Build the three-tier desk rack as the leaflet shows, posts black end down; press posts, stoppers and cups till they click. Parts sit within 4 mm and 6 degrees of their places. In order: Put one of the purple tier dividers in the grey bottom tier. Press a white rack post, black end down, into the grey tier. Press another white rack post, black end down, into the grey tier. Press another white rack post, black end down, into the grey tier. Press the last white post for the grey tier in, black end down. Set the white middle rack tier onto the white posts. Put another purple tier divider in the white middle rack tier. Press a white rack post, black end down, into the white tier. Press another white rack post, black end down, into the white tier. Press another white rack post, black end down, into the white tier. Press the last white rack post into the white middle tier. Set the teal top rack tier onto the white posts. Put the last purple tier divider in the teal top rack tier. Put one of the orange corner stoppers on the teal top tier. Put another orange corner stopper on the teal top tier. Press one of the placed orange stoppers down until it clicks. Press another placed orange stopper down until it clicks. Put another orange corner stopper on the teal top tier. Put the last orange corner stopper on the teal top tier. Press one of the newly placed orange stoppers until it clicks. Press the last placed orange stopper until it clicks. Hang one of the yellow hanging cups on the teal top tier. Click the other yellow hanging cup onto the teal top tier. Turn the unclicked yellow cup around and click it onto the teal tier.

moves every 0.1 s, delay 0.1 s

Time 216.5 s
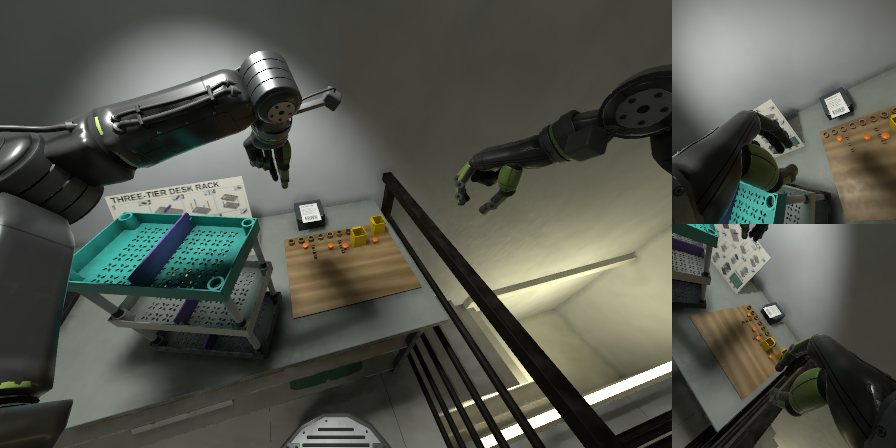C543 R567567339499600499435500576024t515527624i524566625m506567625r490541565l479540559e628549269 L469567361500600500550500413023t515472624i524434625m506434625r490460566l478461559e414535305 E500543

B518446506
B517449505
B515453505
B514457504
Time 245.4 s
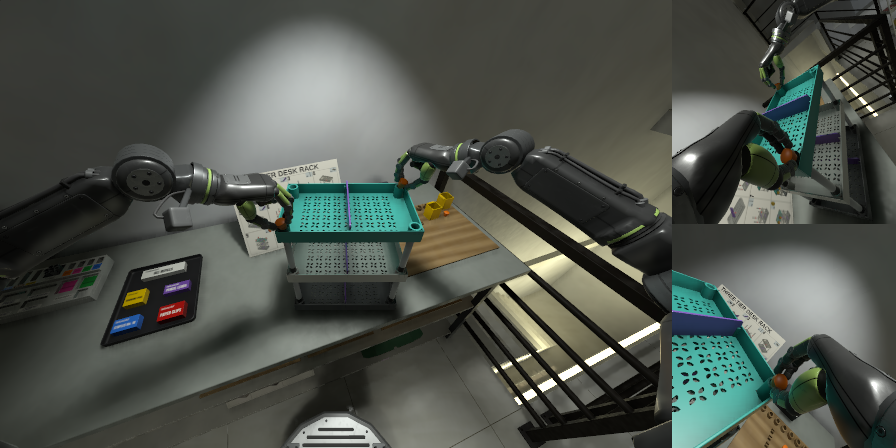C543 R544578377472592528443461572017t516529624i524561626m506562625r490543556l478542551e617560287 L470579338526595517417531452016t517467623i523436625m506435625r490457556l478459551e379559276 E500543

R496500504487501491500t501507499i499496499 L504499502492501514500
R495500506485501488500t500505499i499497499m500497499r500499501l501499501 L506500504491501517500m500507498
R495501506486500489500r500499502l501499502 L506500503492500516500
R497501502492500493500t500505499m500498499r500499502 L504501501496500510500t501487496
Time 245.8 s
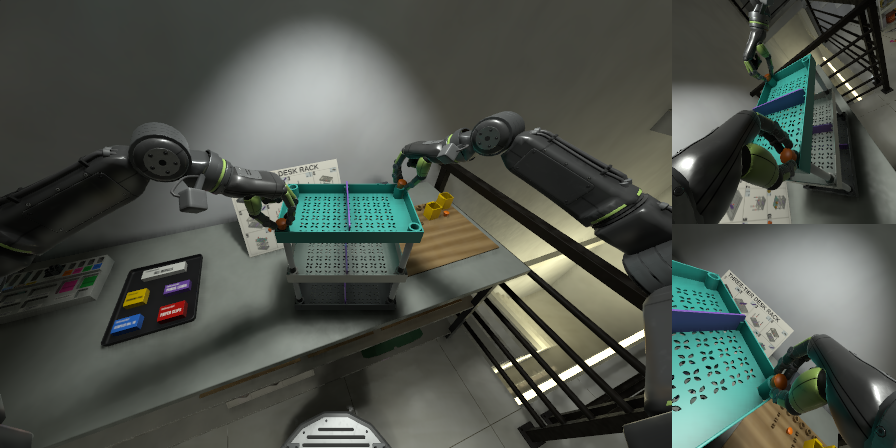C543 R543579378486598511439482578017t516529625i524561626m506561625r490543557l478541551e608554296 L472579339506600506413508451016t516467623i524436625m506435626r490457556l478459551e388554287 E500543

R499501499i499498499r500499502l500500502 L502501499499500503500
R499501498
R499501498t500506499i499497499m500497499 L500500498t501488496i499506498m500506498
Rt501508498i499495499m500496498r500501499l501500499 Lm500505498
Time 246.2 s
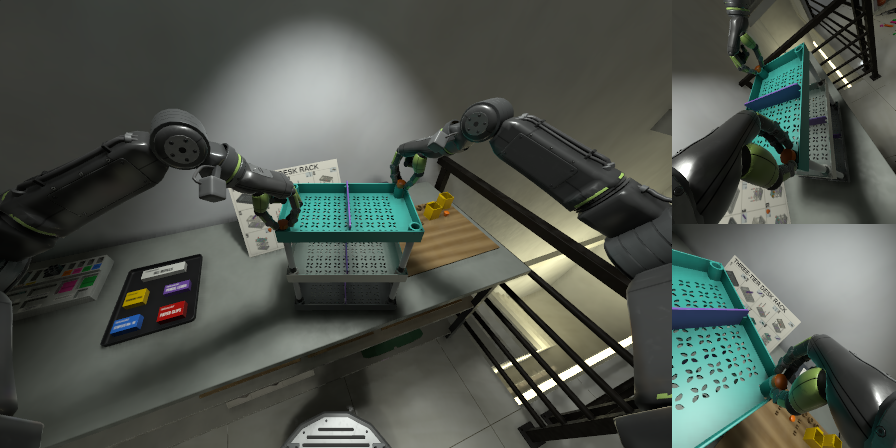C543 R543579378490599507439489578018t515529624i524561625m506562625r490542559l478541553e607554298 L472580339500600503413502451016t516467624i524436625m506435626r490457556l478459551e389554289 E500543

Rt501509498m500495498r500501498 Lt501489496
Rl500501498
Rr500501498
Rt501508498m500496498 Lt501486496i498507498m500506498
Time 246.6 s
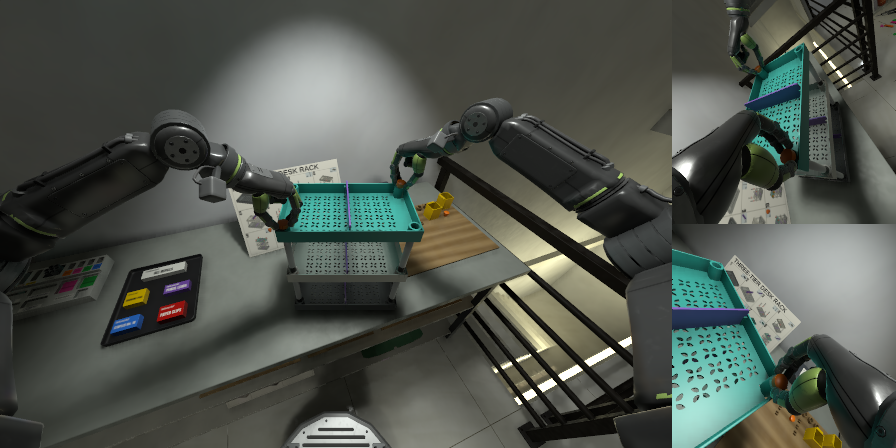C543 R543579378490599507439489578017t515529624i524561626m506562625r490543557l478542552e607554298 L472580339501600503413502451016t516467623i524437625m506435625r490457556l478459551e389554289 E500543

Lt501485495
Rt501507498
Rm500496499
Rt501508498
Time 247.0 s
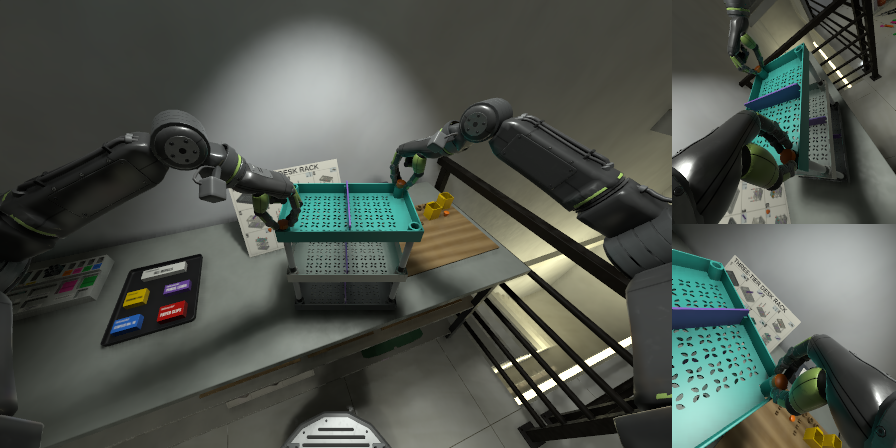C543 R543579378490599507439489578017t515529624i524561626m506562625r490543556l478542551e607554298 L472580339501600503413502451016t516467623i523436625m506435625r490457556l478459551e389554289 E500543

Lt501486496i499507498
Rt500504499i500498499m500498499 Lt500493498i500503499m500503499
Rt500499500i500501500m500500499 Lt500501500i500499500m500499500
Rt500497500i500502500m500502500 Lt500502500i500497500m500497500
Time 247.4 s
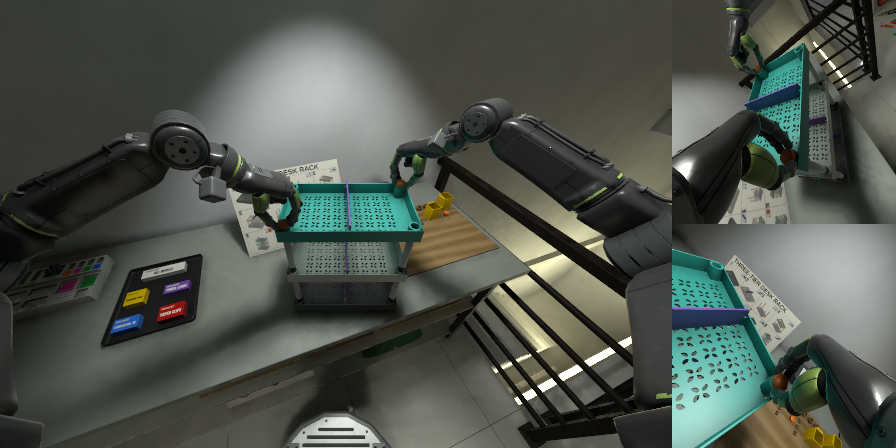C543 R543579379490599507439489578018t515529624i524561626m506562625r490543556l478542551e607554298 L472580339501600503413502451018t516468624i523436625m506434625r490457556l478459551e389554289 E500543

Rt500495500i500504500m500504500 Lt500504500i499496500m500496500
Rt500491500i500512500m500509500r500499502l500499502 Lt500508500i500493500m500493500r500501502l500501501
Rt500490501i500510500r500498504l500499503 Lt499508500m500495500r500501504l500501503
Rt500489501i500506500r500497504l501498505 Lt499506501i501497500m500498500r500503505l501503504
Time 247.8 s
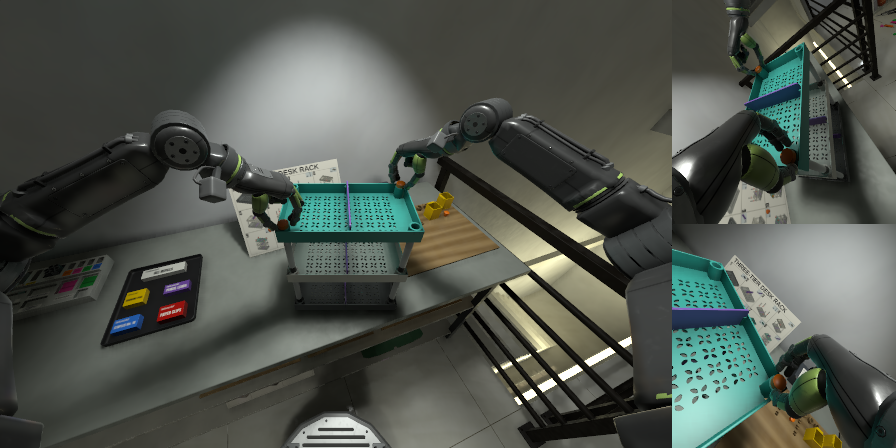C543 R543579378490599507439489578031t515524624i524572626m506570625r490542558l478541553e607554297 L472580339501600503413502451032t516475624i523429625m506428625r490458558l478459552e389554289 E500543

Rt500490501r500499505l500500503 Lr500501506l501501505
R501498498499500498500r500500504l501499505 L501496499499500500500r500500504
R501493499496500495500t500493500r500501504l501499503 L501490498498500500500r500500504l500500502
R498490503496500494500t500497500r500500502l501499503 L504488501498500500500r500500502l500500502
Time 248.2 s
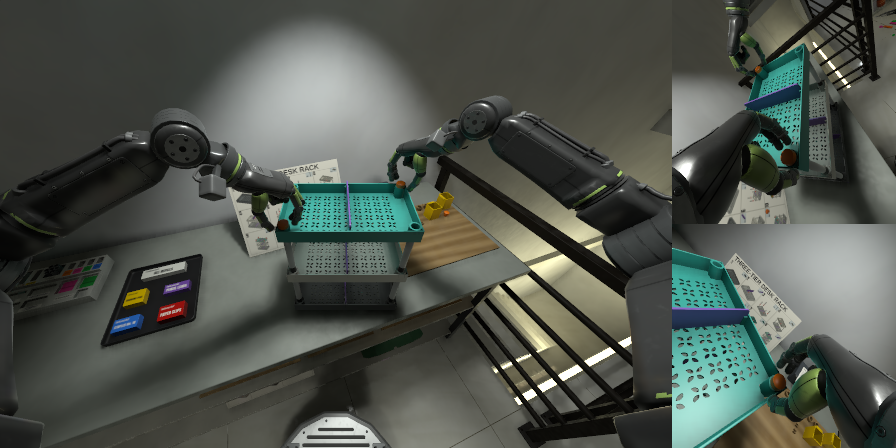C543 R543578378494600504439493579042t515516624i524573626m506572625r490541564l479540559e605552299 L472578339501600502413501451035t515478625i524428625m506428625r490459564l479461557e389553289 E500543

R493489507496500494500t500505500r500500502e479484514 L509490504498500500500r500500502e511491511
R490493511497500496500t500506500r500499501 L513494507r500500501l500500502
R489498512499500498500t500506500 L514499508
R492504508t500503500 L511504506
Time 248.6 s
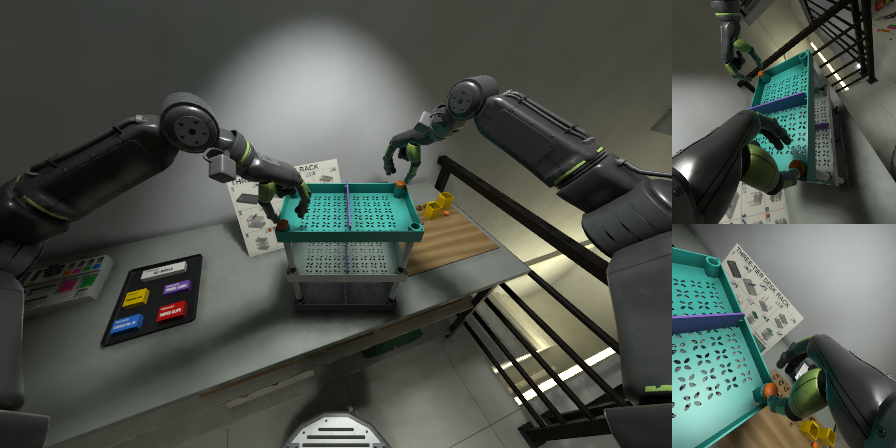C543 R540576383500600499438501579037t515520624i524573626m506572625r490540566l479539560e597547304 L477576342501600500413500451035t515478625i524428625m506428625r490460566l478461559e394551293 E500543

R497507502 L506508502
L502506498
R500503499 L500504498
R503500497 L496500498
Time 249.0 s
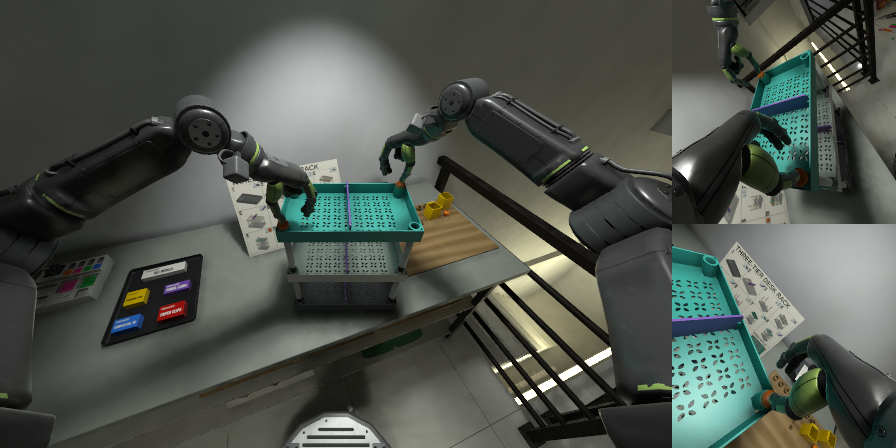C543 R539577384500600500438500579036t514522624i524573626m506572625r490540566l479539560e595548305 L479577343500600500413500451036t514479625i524428625m506428625r490460566l478461559e395551295 E500543

R507496492 L491496495
R510496488 L488496492t501500500
R509500485 L488500491
R507506488 L491506492
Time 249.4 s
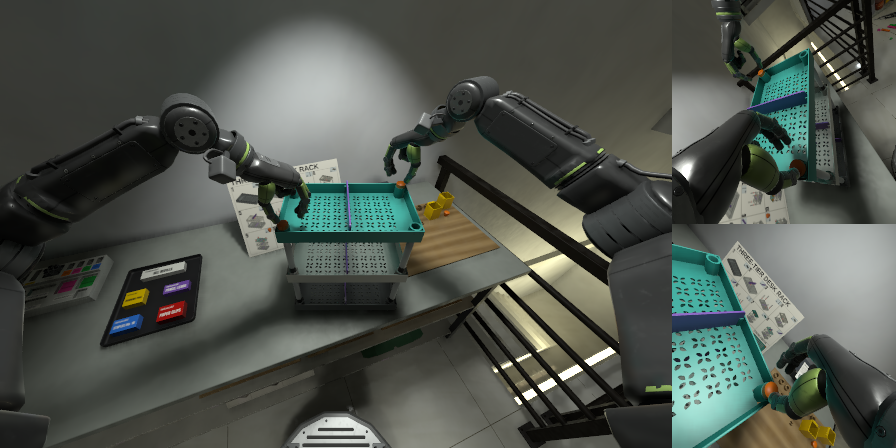C544 R542577379500600500438500579035t515522624i524573626m506572625r490540566l479539560e601548301 L474577340500600500413500451035t515478625i524428625m506428625r490460566l478461559e392552291 E500543

R503509494 L496509496
R501508499 L499508500
R500504500
hold
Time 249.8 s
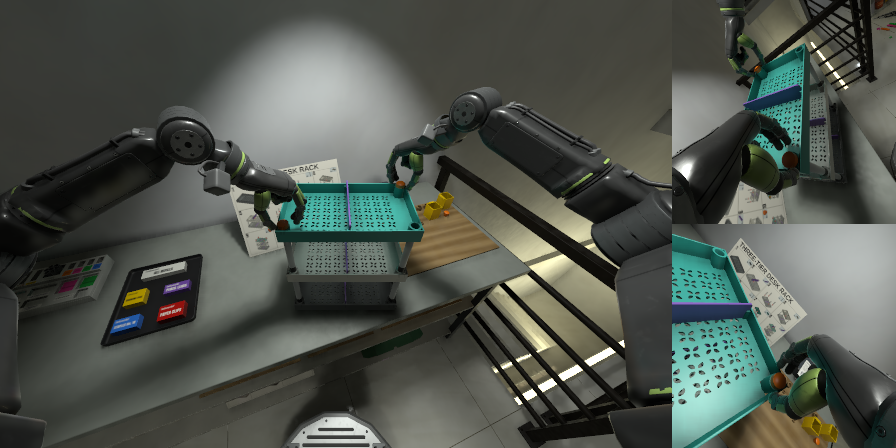C543 R543580379500600500438500579035t515522624i524572626m506572625r490540566l479539560e602550301 L473580340501600500413500451035t515478625i524428625m506428625r490460566l478461559e391553290 E500543

hold
hold
hold
Rt500507500i500494499m501494500 Lt500495500i500507500m500507500
Rt500510500i500494500m501490500 Li500510500m500510500
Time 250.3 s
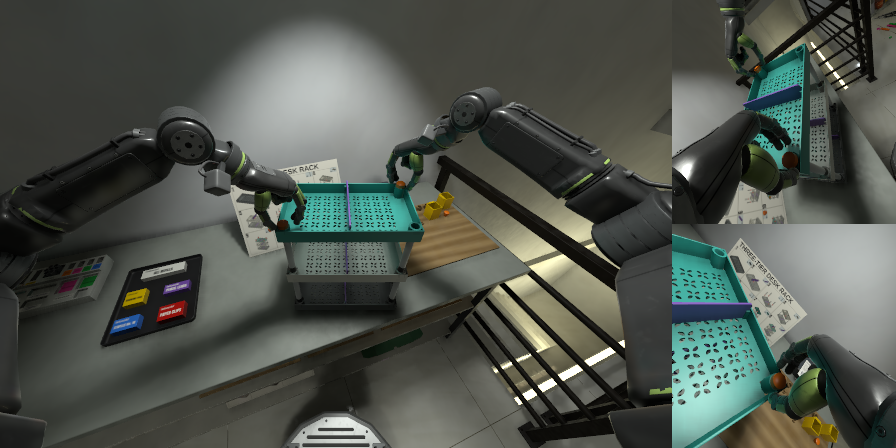C543 R543580379500600500438500579035t515522624i524572626m506572625r490540566l479539560e602550301 L473580340501600500413500451034t515478625i524428625m506428625r490460566l478461559e390553290 E500543

Rt500505500i500494500m500494500 Lt500495500i500505500m500505500
Rt500505500i500495500m500495500 Lt499500500i500504500m500505500
Rt500500499i500499500m500499500 Lt500492498i499502499m500503498l501500499
Rt501512497i499495499m500494498r500500499l500500499 Lt501481494i499508497m500508496r500500497l501499498
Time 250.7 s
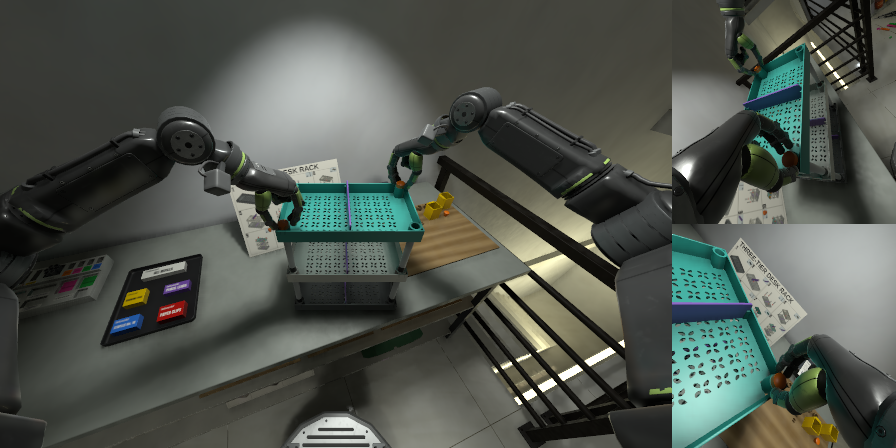C543 R543580379500600500438500579020t515529625i524565625m506564625r490540566l479539560e602550301 L473580340501600500413500451022t515474625i524437625m506437626r490460566l478461559e391553290 E500543

Rt502523492i498490497m499489496r500500497l500500497 Lt503471489i498512495m499511494l501500497
Rt503527489i498488495m499487494l501500497 Lt503474491i499510497r500500497
R500498499t503521492i499491496m499489495r500500497 Lt503474490i498510497r500500497l500500498
R500497499t502518494i499492498m500490496r500500497l501501498 L501497499t503474490m500511495r500500497l500500498
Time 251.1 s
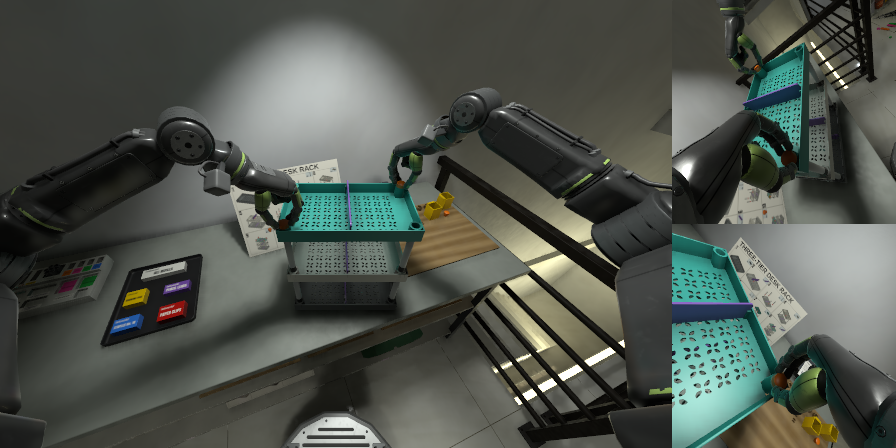C543 R543580379500600500438500579016t515532623i523562625m506563625r490540563l479539557e602550301 L473580340500600500413500451016t515470624i523439624m505439624r490460563l479461556e391553290 E500543

R499495499t502519494i499491498m500489496l500500498 L501495499t502476491m500510496r500500497l501499498
R499493499t502521493r500500497l500500498 L500494499t502478492i499509497m500509496r500500497l501499498
R500493498t502520493r500500497l500500498 L500495499t502480493i499508497m500508496l500499498
Rt502518494i499493497m500490496l500501498 Lt502481494m500508497r500499497l500500498
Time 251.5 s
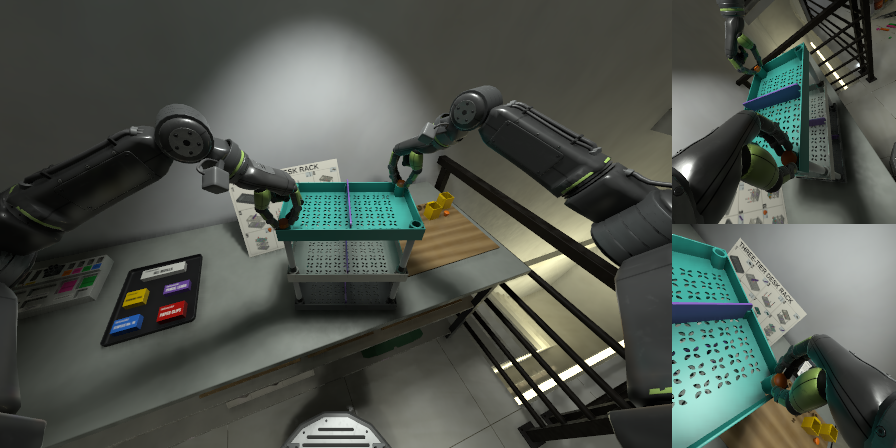C543 R543579379500600499438500579016t515532624i524562625m506563625r490540560l479540555e602549301 L473579340501600500413500451016t515470624i523439624m505439624r490460559l479460554e390553290 E500543

Rt502516495m500491496r500501498l500501498 Lt501483494i499507498m500507497l500499498
Rt502514496i499494498l500501498 L501498499i499506498
Rt501512497i499495499m499492497 Lt501484495r499499499l500499499
R499499499t501514496r499501499l500501499 L500499499
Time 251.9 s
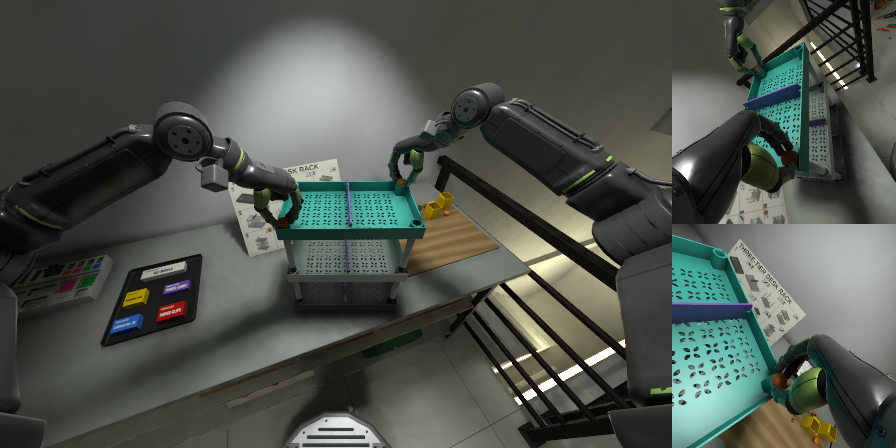C543 R543578379500600500438500579017t515531624i524563625m506563625r490541557l478541552e602549301 L473578340501600500413500451016t515470624i523439624m506439624r490458556l479459551e391553290 E500543

R500502498l500501499 L500503500r499499499
R501504498r500501499 L499506500t501483495r500498499
Rt501513496r500502499 L500504500
L500501500t501480494i499509498m500509497
Rt501512496m500493497
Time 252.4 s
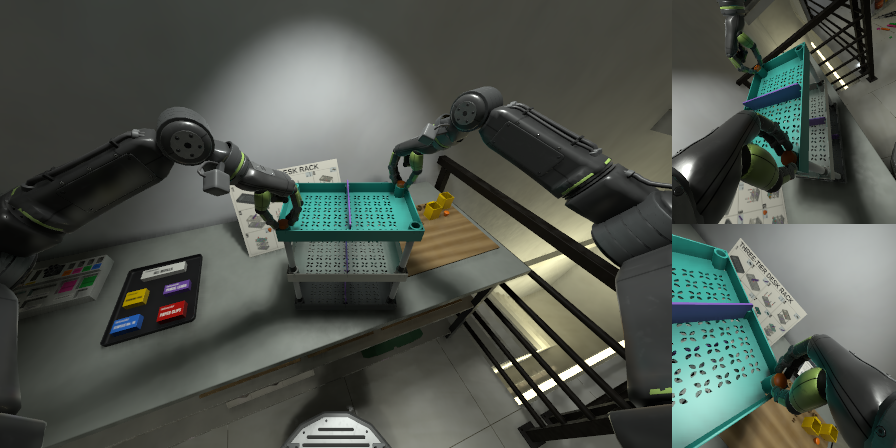C543 R543580378500600500438500579016t515531624i524563625m506563625r490543556l478542551e602550301 L473580340501600500413501451016t515470624i523439624m506439624r490457556l478458551e390554290 E500543

hold
Rt501508498i499496499m500495498 Lt501486496i499506498m500506498
Rt500502500i500499500m500498500 Lt500496499i500502499m500502499
R500499499t500499500i500501500m500501500 Lt500501500i500498500m500499500
Rt500497500i500503500m500504500 Lt500503500i500496500m500496500
Rt500495500i500506500m500506500 Lt500505500i500493500m500494500
Rt500492500i500509500m500508500r500500503l500499501 Lt500507500i500490500m500491500r500501502l501502503
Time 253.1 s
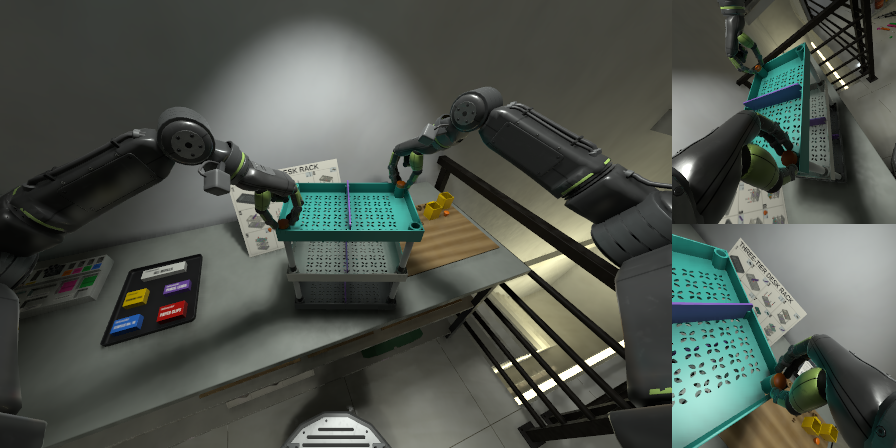C543 R543580379500600500438500579022t515528624i524565625m506566625r490543556l478542551e602550301 L473580341501600500413500451022t515473624i523437625m506436624r490457556l478458551e390554290 E500543

R500499498t500494500i500506500m500505500r500499504l501498505 L500499498t500507500i500493500r500502506l500502505
Rr500498507l500498504 Lt500503500r500502504l500501504
Rr500499504l501499506 Lr500502506l500500502
Rr500500503 Lm500499501r500501505l500500502
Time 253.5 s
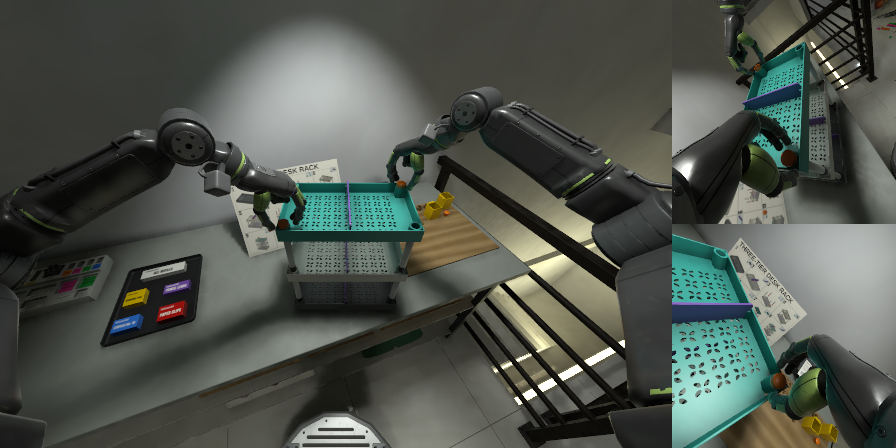C543 R543580378500600500438500579035t515522624i524572625m506572625r490541562l478540555e602550300 L473581340501600500413500451036t515480624i523429625m506428625r490459561l478460555e390554290 E500543

R500498499r500500502l501499504 L500498499
R500493499r500500502l500500502 L500493499t500499500r500500502
R499487498l500500501 L500487499r500500501l501500502
R501481497r500499501 L499482499500498500500
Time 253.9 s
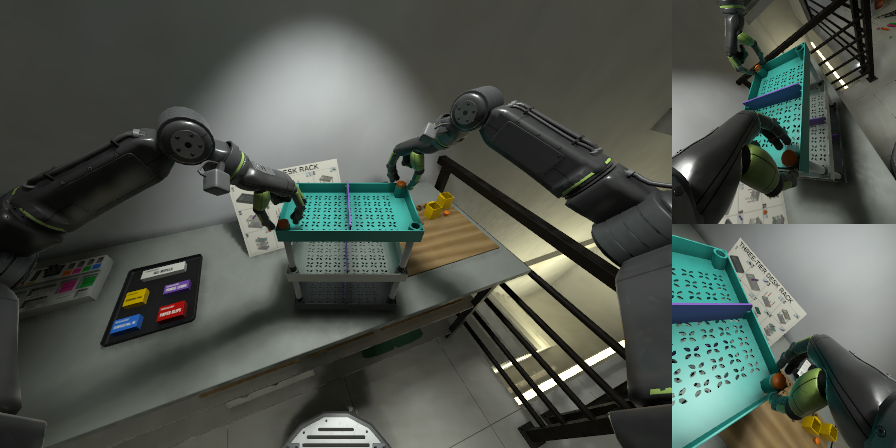C543 R543578378500600500438500579035t515522624i524572625m506572625r490541564l479539559e602549301 L473579340501600500413501451036t515479624i523428625m506428625r490460565l478460557e391553290 E500543

R504479494r500499501 L496480500500495500500
R506483490e505491495 L493483503500491500500l500500501
R508489486 L491488505500486500500e498490497
R509493484500499500500 L489493506500483500500e496490495
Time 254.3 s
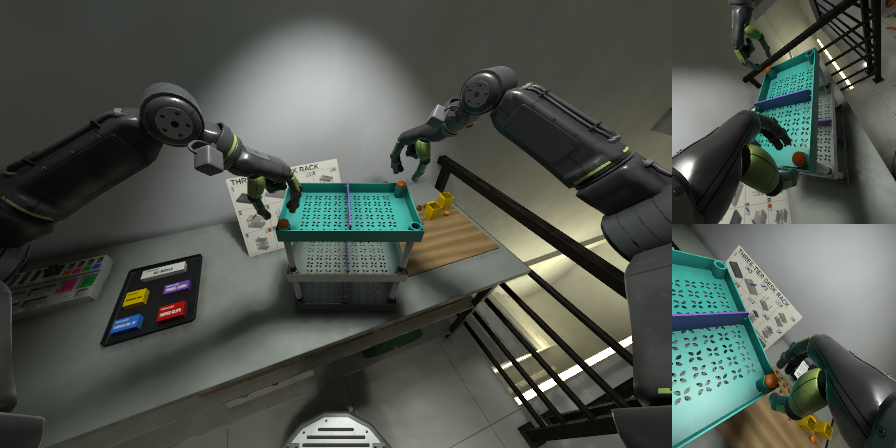C543 R545571376500600500438500579035t515522624i524572625m506572625r490541565l479539559e605545298 L471572342501600500418500442035t515478624i523428625m506428625r490460566l479461559e390548289 E500543

R510495483r500500501 L488495507500482500500
R510497483 L489497508500482500500
R509497483 L489498507500482500500
R509496483 L489497506500482500500
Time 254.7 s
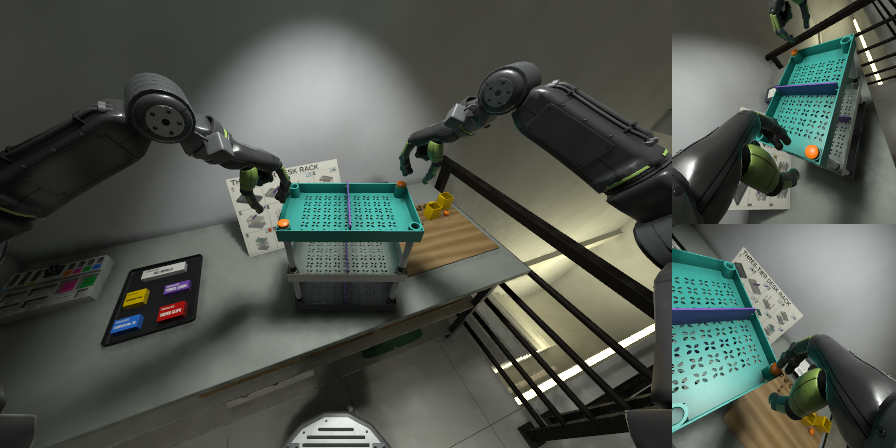C543 R550570369500600500438500578035t515522624i524572625m506572625r490541566l479539559e610546294 L466570345501600500437500422035t515478624i523428625m506428625r490460566l478461559e389547288 E500543

R510497483500499500500 L488496506501482501500
R510497483 L488496507501482501500
R509497483 L488496508500482500500
R509496484 L488497508500482500500
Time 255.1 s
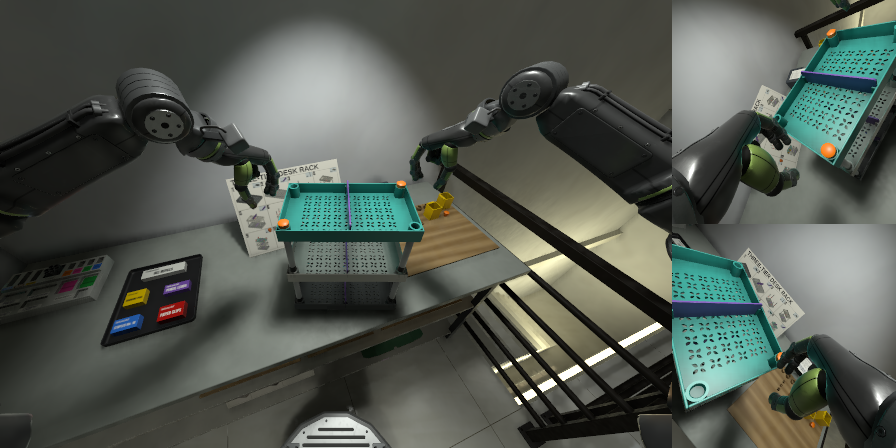C543 R554569362500600500437500578035t515522624i524572625m506572625r490541566l479539559e616547288 L460569349501600500461501408035t515478624i523428625m506428625r490460566l478461559e388545287 E500543

R509496484499499500500 L488498508500482501500
R509497483 L488498507500481501500
R509498482 L487497507500481500500
R510499482 L487497507500482500500
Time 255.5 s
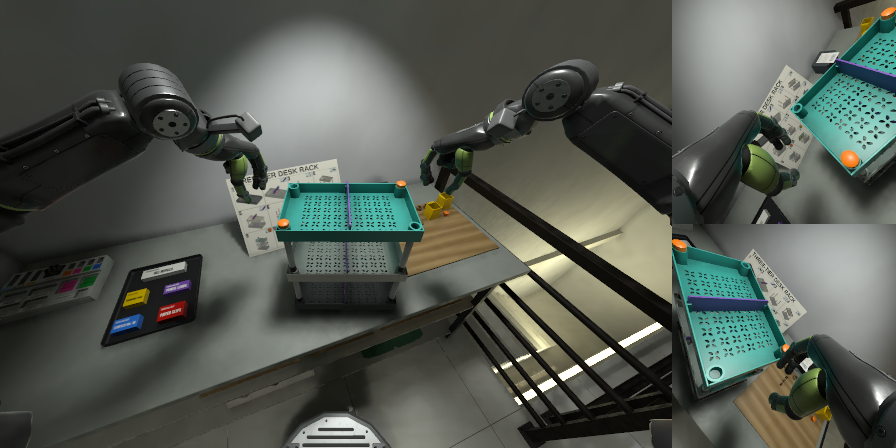C543 R558568355500600499436500577035t515522624i524572625m506572625r490541566l479539559e620547283 L455569352500600500488500401035t515478624i523428625m506428625r490460566l478461559e390543288 E500543

R509498483500499500500 L488498507500482500500e506492504
R508498483 L488498508500482501500
R508498483 L488497507500482501500
R509498483 L488497507500482500500
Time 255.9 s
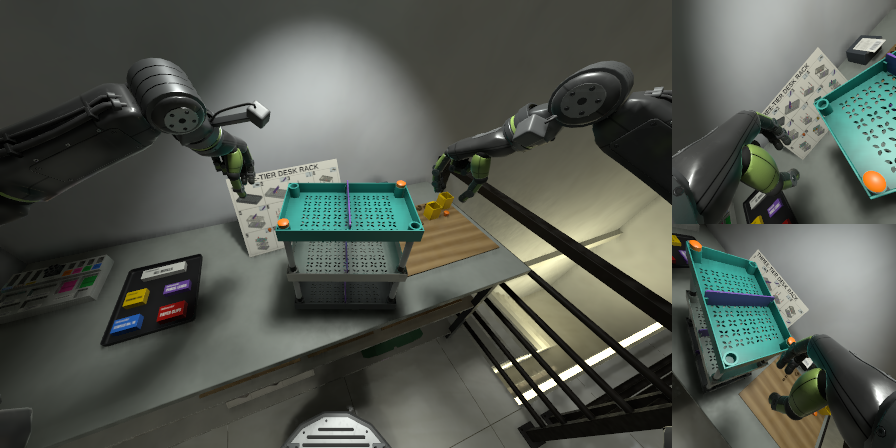C543 R562567348500600500436500577035t515522624i524572625m506572625r490541566l479539559e624548277 L449568356500600500516500401035t515478624i523428625m506428625r490460566l478461559e392540290 E500543

R509498483 L489498506500482500500
R509498484500499500500 L489498506500483500500
R508499485 L490497505501485501500
R506499489 L492498504500488501500
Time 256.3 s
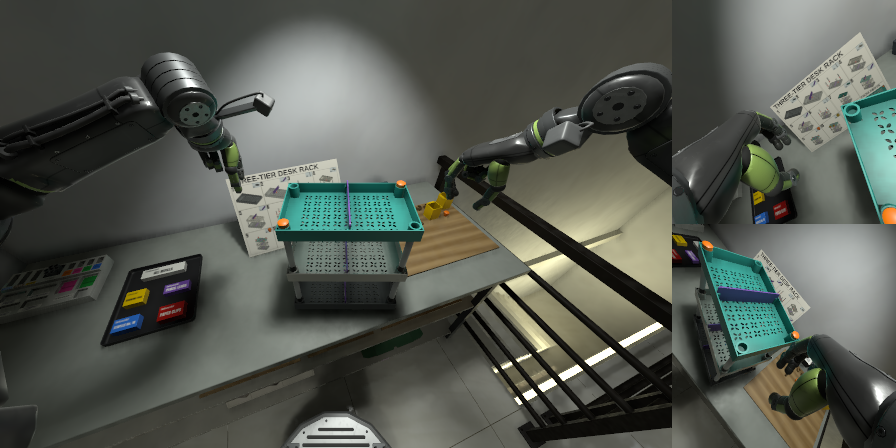C543 R566567342500600500435500576035t515522624i524572625m506572625r490541566l479539559e628549270 L444567359501600500541500409035t515478624i523428625m506428625r490460566l478461559e395539293 E500543

R503498492 L494499502500492500500
hold
hold
L499499499
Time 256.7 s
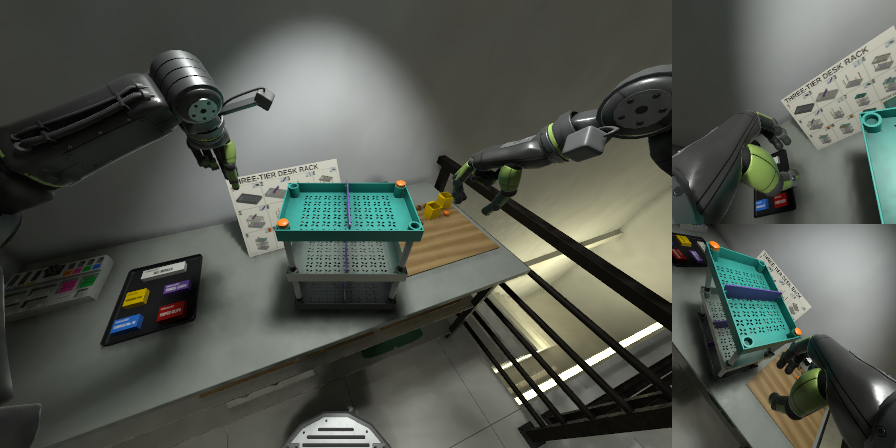C543 R567567339500600500435500576035t515522624i524572625m506572625r490541566l479539559e629549269 L442567360500600500550500413035t515478624i523428625m506428625r490460566l478461559e396539293 E500543

hold
hold
L499498499
hold
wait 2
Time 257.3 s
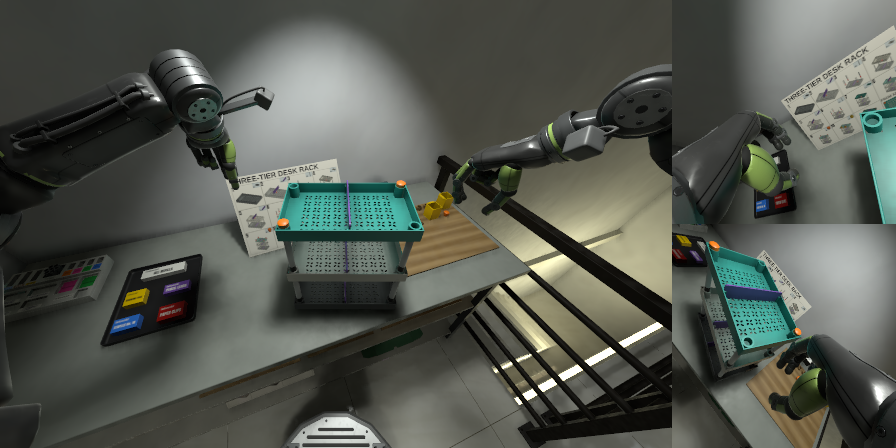C543 R567566339500600500435500576035t515522624i524572625m506572625r490541566l479539559e629549269 L442567360500600500549500413035t515478624i523428625m506428625r490460566l478461559e396539293 E500543

B501498500
B503494500
B505488501
B508482501
R503500500 B511476501
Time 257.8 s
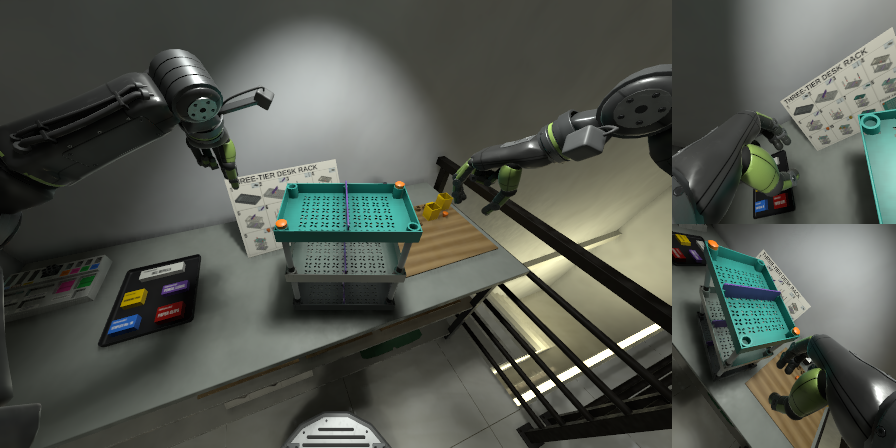C543 R568566340500600500435500576035t515522624i524572625m506572625r490541566l479539559e631549270 L442567361501600500549500413035t515478624i523428625m506428625r490460566l478461559e398539294 E500543

B514470501
B516464501
B518459501
B520455501
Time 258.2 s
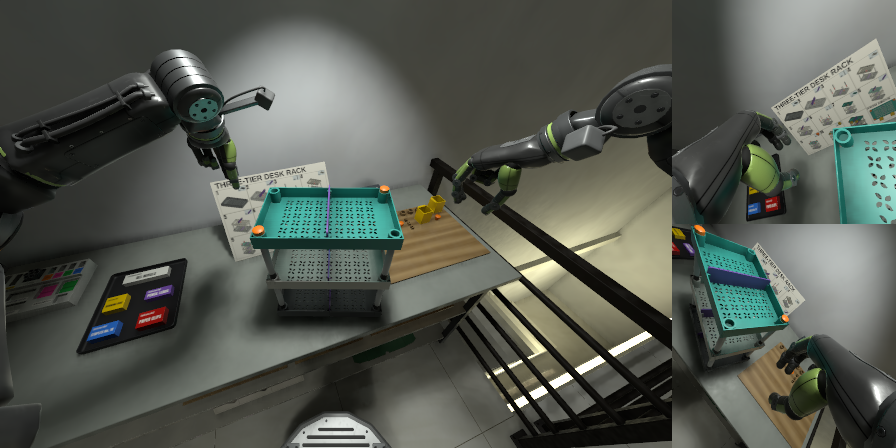C543 R568566340500600500435500576035t515522624i524572625m506572625r490541566l479539559e632549270 L443567361500600500549500413035t515478624i523428625m506428625r490460566l478461559e399539295 E500543

B522451501
B523448502
B525444502
B527441502
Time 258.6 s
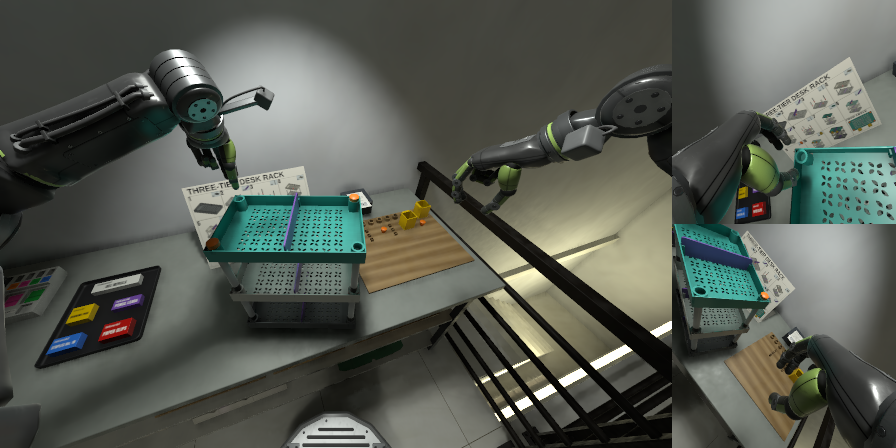C543 R567566340500600500435500576035t515522624i524572625m506572625r490541566l479539559e632549271 L442567361500600500549500413035t515478624i523428625m506428625r490460566l478461559e399539295 E500543

B528439502
B528438502
B528437502
B528436502
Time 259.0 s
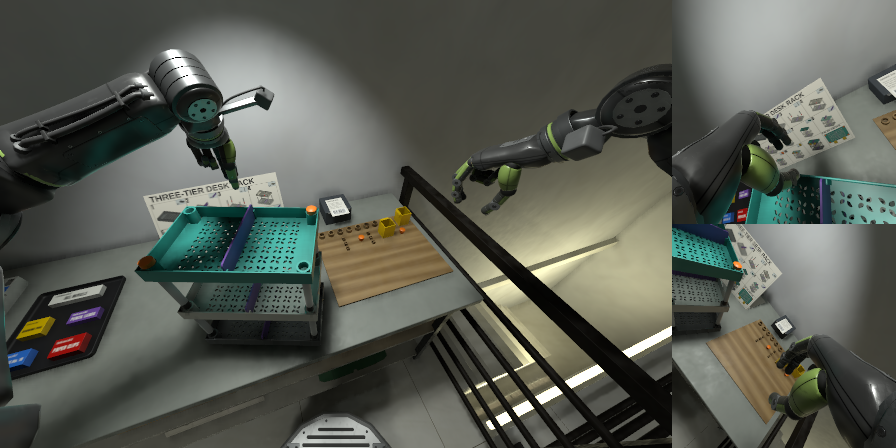C543 R567567339500600500435500576035t515522624i524572625m506572625r490541566l479539559e632549271 L442567360500600500549500413035t515478624i523428625m506428625r490460566l478461559e399539295 E500543

B528436502
B528437502
B528439502
B527441502
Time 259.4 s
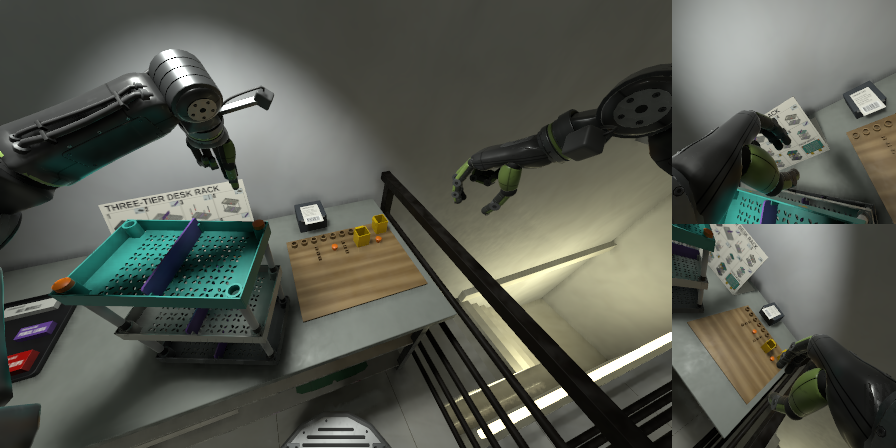C543 R567566339500600500435500576035t515522624i524572625m506572625r490541566l479539559e631549271 L442567360500600500549500413035t515478624i523428625m506428625r490460566l478461559e398539295 E500543

B526443502
L498499498 B524446502
B522450501
B521454501
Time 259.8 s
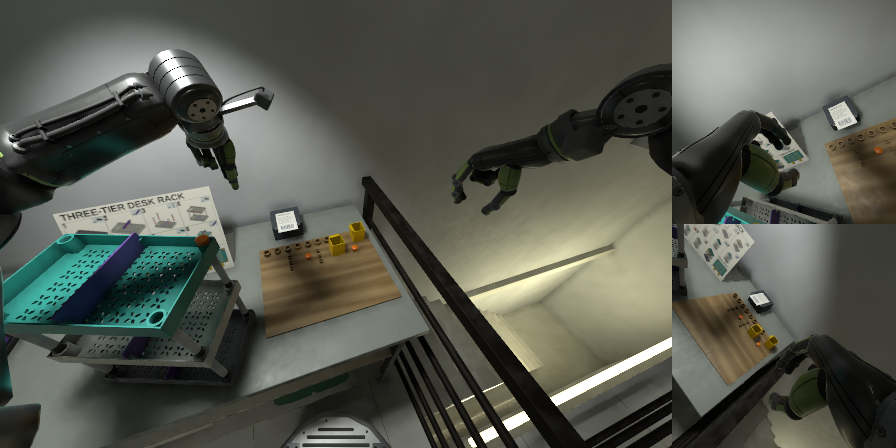C544 R567567339500600499435500576035t515522624i524572625m506572625r490541566l479539559e630549269 L442567360500600500549500413035t515478624i523428625m506428625r490460566l478461559e397539293 E500543

B519458501
B517463501
B514469501
B512475501
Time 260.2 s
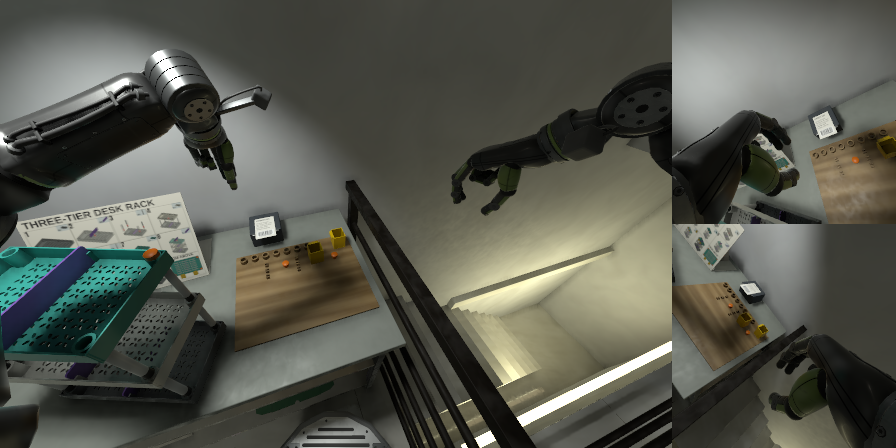C544 R566567339500600500435500576035t515522624i524572625m506572625r490541566l479539559e628549269 L441566360500600500549500413035t515478624i523428625m506428625r490460566l478461559e394539292 E500543

B509480501
B506486500
B503492500
hold
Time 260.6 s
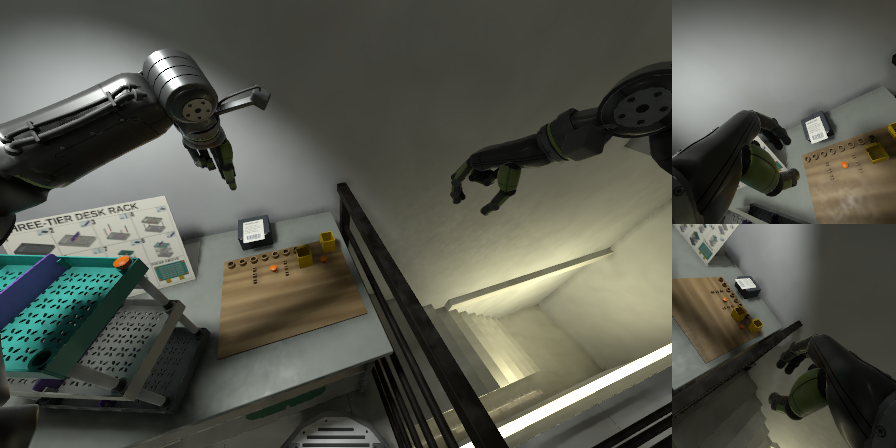C544 R566566338500600500435500576035t515522624i524572625m506572625r490541566l479539559e627549268 L441566359500600500549500413035t515478624i523428625m506428625r490460566l478461559e393539291 E500543

hold
hold
hold
hold
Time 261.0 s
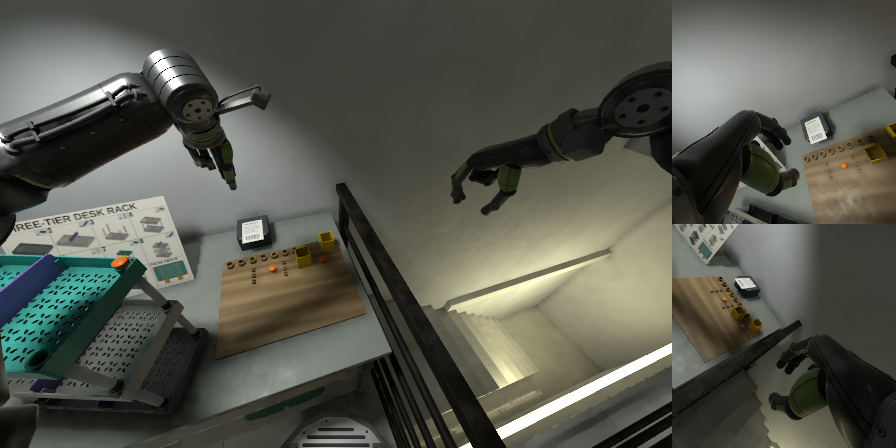C544 R566566338500600500435500576035t515522624i524572625m506572625r490541566l479539559e628549268 L441566359500600500549500413035t515478624i523428625m506428625r490460566l478461559e394539292 E500543

hold
hold
hold
hold
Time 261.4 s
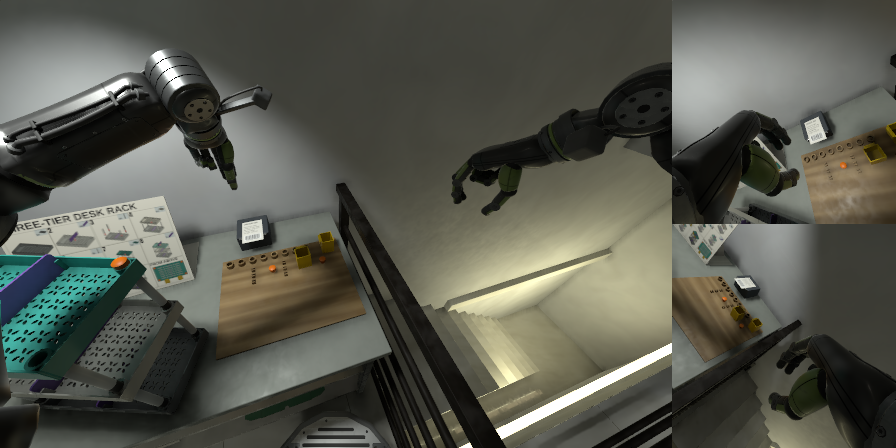C544 R567566338500600500435500576035t515522624i524572625m506572625r490541566l479539559e628549268 L442566359500600500549500413035t515478624i523428625m506428625r490460566l478461559e394539292 E500543

hold
L499501500500497500500
L499503501500494500500
L499506502500490500500
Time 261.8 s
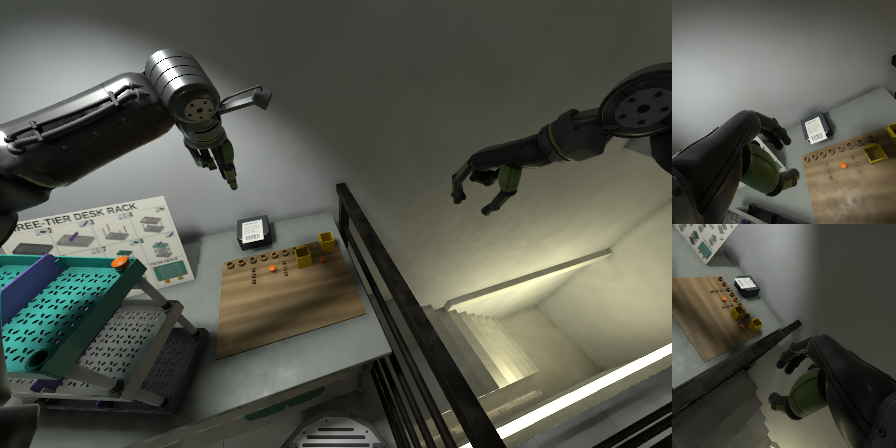C544 R567566338500600500435500576035t515522624i524572625m506572625r490541566l479539559e628549268 L442567360500600500552500415035t515478624i523428625m506428625r490460566l478461559e395539293 E500543

L500508502500485500500
L500509503500483500500e517492511
L500510503500482500500e517486509
L499509503501481500500e519484509
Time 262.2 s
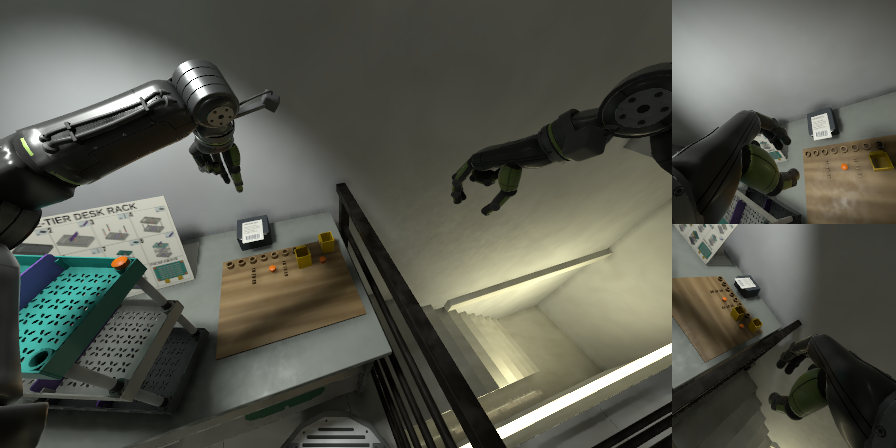C544 R567566338500600500435500576035t515522624i524572625m506572625r490541566l479539559e628549268 L442571361500600500570500428035t515478624i523428625m506428625r490460566l478461559e400536296 E500543

L499509503500481500500e521484509
L499509504500482500500e523486510
L500509505500482500500e525486510
L500510504500482500500e526487510
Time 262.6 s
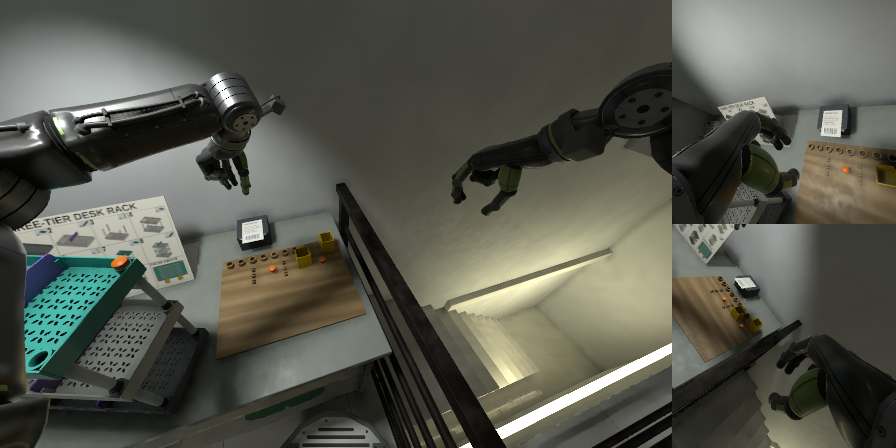C544 R567566338500600500435500576035t515522624i524572625m506572625r490541566l479539559e628549268 L442575364500600500587500451035t515478624i523428625m506428625r490460566l478461559e408529299 E500543

L500510504500482500500e526489509
L499510503500481500500e526494510
L499509503501481500500e526497510
L499511503501483500500e525502511
